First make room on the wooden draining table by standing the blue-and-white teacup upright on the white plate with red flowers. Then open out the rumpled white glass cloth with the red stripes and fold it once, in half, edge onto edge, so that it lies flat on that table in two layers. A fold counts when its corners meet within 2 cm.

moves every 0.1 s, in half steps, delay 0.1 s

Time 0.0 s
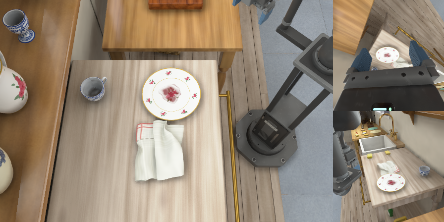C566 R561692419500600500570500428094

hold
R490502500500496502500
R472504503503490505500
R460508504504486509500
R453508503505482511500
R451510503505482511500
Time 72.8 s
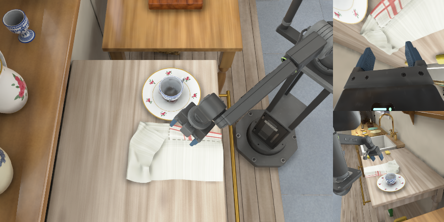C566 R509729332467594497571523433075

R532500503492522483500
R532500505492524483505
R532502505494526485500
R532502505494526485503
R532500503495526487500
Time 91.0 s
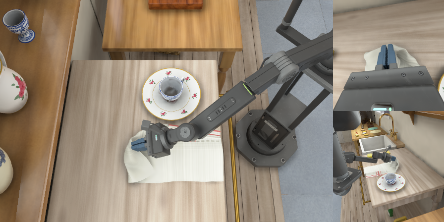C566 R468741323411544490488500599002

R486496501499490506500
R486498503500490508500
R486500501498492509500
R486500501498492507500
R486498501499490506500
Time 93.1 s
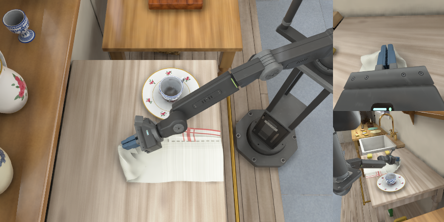C566 R460743325410532472470500595002

R500516500
R500516500501500496500
R500512500
R500512500
R500514500500502498500
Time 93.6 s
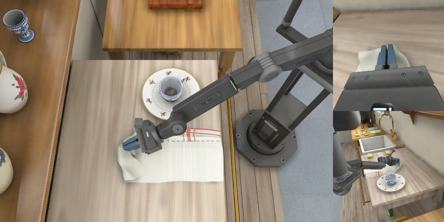C566 R460747325411535472470500595002

R500514500501502498500
R502512500501502498500
R500508502501502498524
R500506502
hold
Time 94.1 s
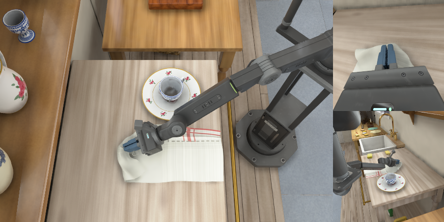C566 R460750325411537474472500596002

hold
hold
hold
R500498500500500500505
R504496501500502498500
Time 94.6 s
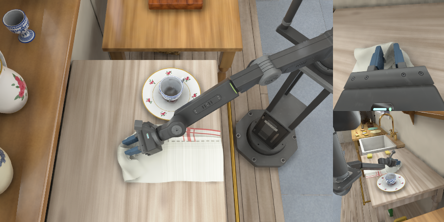C566 R460750325411537474472500596026

R509492502499504496506
R511486503501504496500
R513486503501504496505
R515484504501504496500
R516484506503504495506
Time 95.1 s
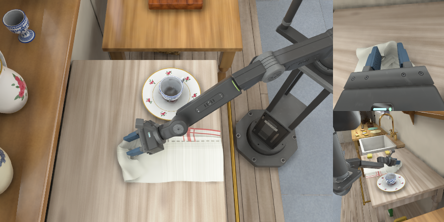C566 R462748326411540476475501597042

R516484506502504493500
R515484504501504494506
R515484504501504496500
R514486507501506496505
R514488505501504496500
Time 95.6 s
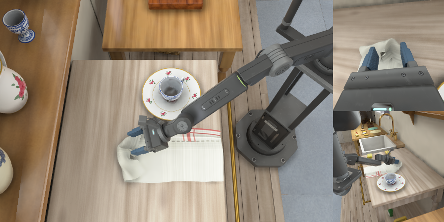C566 R466744327413544480478500598054

R511490503501504496500
R507494502
hold
hold
hold
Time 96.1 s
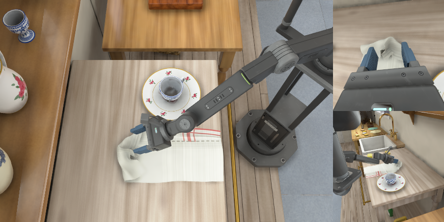C566 R468741328413547483481500598059

R496508501500496500494
R494514499500492500488
R492518500500490500500
R491516498500490500482
R492518502500492500500
R494516499500494500494
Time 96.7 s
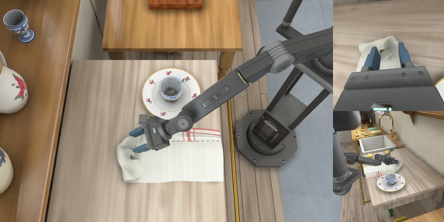C566 R467745328415547477474500597041

R496518499
R494518499
R494516499
R494518499
R494518499
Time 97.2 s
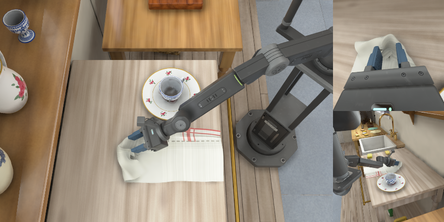C566 R465749328415547475472500596036

R494520499
R495518497
R495516497
R498510499
hold
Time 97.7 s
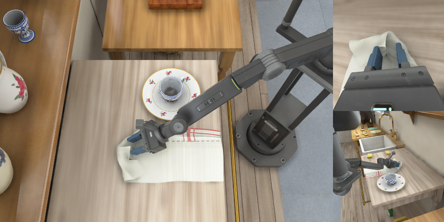C566 R464754327415547475472500596036

R500502500
R500502500500500500486
hold
hold
hold
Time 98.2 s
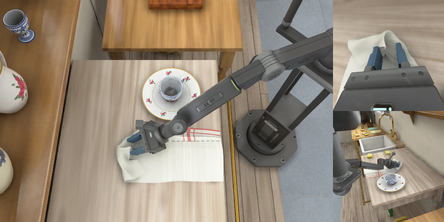C566 R464755327415547475472500596036

hold
hold
R500500500500500500488
hold
hold
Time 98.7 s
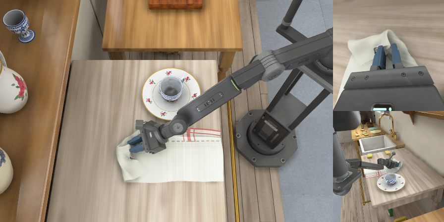C566 R464755327415547475472500596013

hold
R500500500500500500495
R500500500500500500495
hold
hold
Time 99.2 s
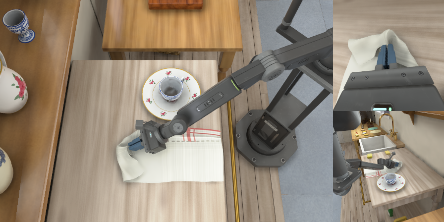C566 R464755327415547475472500596003

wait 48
R498492500
R498484500
R496482501499500502500
R497484503499502502500
R495484505499502504500
R497484505
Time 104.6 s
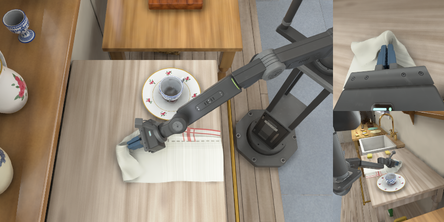C566 R463752328414546475473501596003

R496486507499502502500
R496484507499502502500
R494486508501502504500
R494486508499502504500
R494488508499504504500
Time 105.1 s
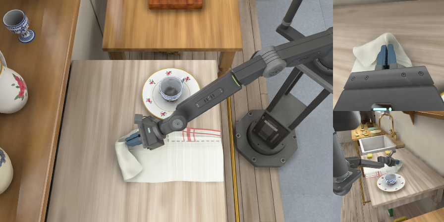C566 R462747329413543477474500597003

R492486510499504504500
R492488510499504504500
R491488513499504504500
R490488511499504504500
R492490510499504504500
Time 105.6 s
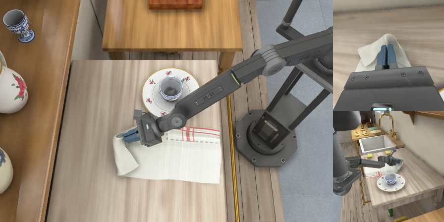C566 R460744332410539479478500597003

R496494507
hold
hold
hold
hold
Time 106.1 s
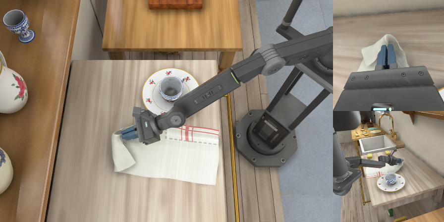C566 R459743334409538481479500598003

hold
hold
hold
hold
R503506495500498500500
R506512490501496498500
